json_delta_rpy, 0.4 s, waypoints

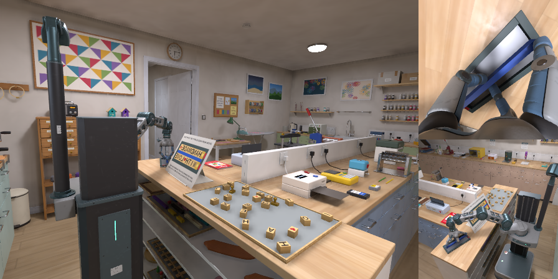R 435 -552 48, -4 2 -100, -41 -91 0, 11, tips 0 -16 157, 115 0 145, 0 15 158, -119 0 142. Base. Camera -1083 192 417, 78 -61 -13, -61 -79 3

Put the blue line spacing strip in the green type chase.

{"arm": {"position": {"x": 1.5, "y": -0.6, "z": -9.3}, "rotation": {"roll": 0.4, "pitch": 0.5, "yaw": 0.0}, "grip": 0.00, "thumb": {"thumb_x": 0.0, "thumb_y": 1.2, "thumb_z": -0.6}, "index": {"index_x": 0.1, "index_y": 0.0, "index_z": -0.1}, "middle": {"middle_x": 0.0, "middle_y": -2.3, "middle_z": -1.1}, "ring": {"ring_x": -0.6, "ring_y": 0.0, "ring_z": -0.2}}}
